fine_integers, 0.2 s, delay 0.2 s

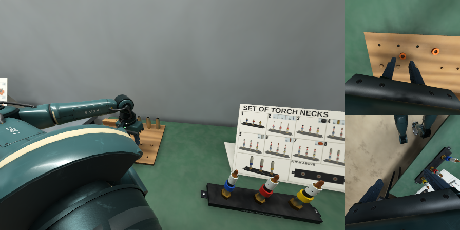R 300 -185 341, 0 0 -100, 0 100 0, 110. L 213 513 69, 1 0 -100, -52 85 -1, 35. Base. Head 50 32. Camera 87 69 488, 55 65 -53, 77 -64 0
29994,-18498,34089,-2,31413,1,11000,21304,51349,6948,-8512,30153,-49,3524,0,0,0,8713,5575

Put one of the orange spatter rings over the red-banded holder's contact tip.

29997,-18497,34086,-2,31414,0,11000,21309,51333,4145,-8509,30153,-53,3524,8,-7,-4,8704,5575
